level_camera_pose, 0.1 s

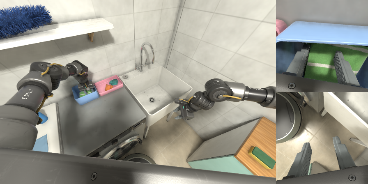R 257 570 283, -27 95 13, 8 -11 99, 40. L -437 649 530, -6 100 -1, -90 -6 -42, 45. Base. Head 5 50. Camera 1007, 0 77 64, 100 0 0
R564643321473595513508489599040 L391662382494600499410494458045 B500500500 E500500

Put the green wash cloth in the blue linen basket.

L391665383494600497410493458045
